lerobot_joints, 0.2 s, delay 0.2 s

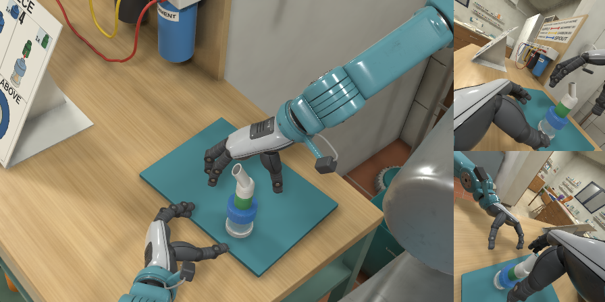R joints 123 28 -112 120 -110 46 -121, 449 -12 145, 0 0 -100, 71 71 0, 90, tips 15 -6 125, 21 99 125, 4 99 126. L joints 24 49 -42 122 48 -21 75, 452 66 74, 0 -94 -34, -100 0 0, 78, tips 15 0 125, 21 -93 125, 4 -93 125. Torso joints 264. Base. Camera -41 491 993, 49 -45 -74, -61 -79 8
{"right_j1.pos": 123.2, "right_j2.pos": 28.0, "right_j3.pos": -112.3, "right_j4.pos": 120.2, "right_j5.pos": -109.5, "right_j6.pos": 46.1, "right_j7.pos": -121.4, "right_grip.pos": 94, "right_thumb_x.pos": 14.9, "right_thumb_y.pos": -5.6, "right_thumb_z.pos": 124.7, "right_index_x.pos": 21.2, "right_index_y.pos": 99.0, "right_index_z.pos": 125.5, "right_middle_x.pos": 4.0, "right_middle_y.pos": 99.4, "right_middle_z.pos": 125.8, "left_j1.pos": 24.3, "left_j2.pos": 49.1, "left_j3.pos": -41.5, "left_j4.pos": 122.0, "left_j5.pos": 48.1, "left_j6.pos": -21.0, "left_j7.pos": 75.4, "left_grip.pos": 82, "left_thumb_x.pos": 15.5, "left_thumb_y.pos": 0.0, "left_thumb_z.pos": 124.6, "left_index_x.pos": 21.2, "left_index_y.pos": -93.1, "left_index_z.pos": 125.5, "left_middle_x.pos": 4.3, "left_middle_y.pos": -93.4, "left_middle_z.pos": 125.5, "t1.pos": 263.6, "forward.pos": 0.0, "left.pos": 0.0, "turn_left.pos": 0.0}

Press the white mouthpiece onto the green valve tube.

{"right_j1.pos": 128.9, "right_j2.pos": 28.5, "right_j3.pos": -110.3, "right_j4.pos": 118.9, "right_j5.pos": -99.6, "right_j6.pos": 47.1, "right_j7.pos": -126.7, "right_grip.pos": 93, "right_thumb_x.pos": 15.0, "right_thumb_y.pos": -5.5, "right_thumb_z.pos": 124.8, "right_index_x.pos": 21.3, "right_index_y.pos": 99.0, "right_index_z.pos": 125.5, "right_middle_x.pos": 4.1, "right_middle_y.pos": 99.6, "right_middle_z.pos": 125.7, "left_j1.pos": 25.8, "left_j2.pos": 53.1, "left_j3.pos": -42.0, "left_j4.pos": 123.3, "left_j5.pos": 50.6, "left_j6.pos": -19.5, "left_j7.pos": 76.4, "left_grip.pos": 82, "left_thumb_x.pos": 15.6, "left_thumb_y.pos": -0.1, "left_thumb_z.pos": 124.7, "left_index_x.pos": 21.2, "left_index_y.pos": -92.9, "left_index_z.pos": 125.4, "left_middle_x.pos": 4.3, "left_middle_y.pos": -93.9, "left_middle_z.pos": 125.3, "t1.pos": 263.7, "forward.pos": 0.0, "left.pos": -0.1, "turn_left.pos": 0.0}
